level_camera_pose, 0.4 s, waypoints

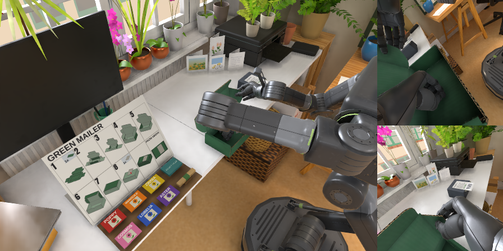R 211 716 951, -74 63 23, 37 9 92, 0, tips 16 43 121, 22 54 124, 5 56 125, -13 58 121, -27 55 109. L 156 860 804, -5 100 -4, -64 -6 -76, 0, tips 14 -55 117, 21 -48 122, 4 -52 122, -12 -59 122, -28 -61 109. Base. Camera 1609, -1 69 72, 100 2 0
R553679488426563523537509592000t500500500i500500500m500500500r500500500l500500500 L539715451495600496436494424000t500500500i500500500m500500500r500500500l500500500 B500500500

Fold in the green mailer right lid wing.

R551679485430564531546507589001t504522489i498486493m500492496r501497499l499500500 L539717450496600495435493424008t501520508i500490504m500494503r500497501l500501500
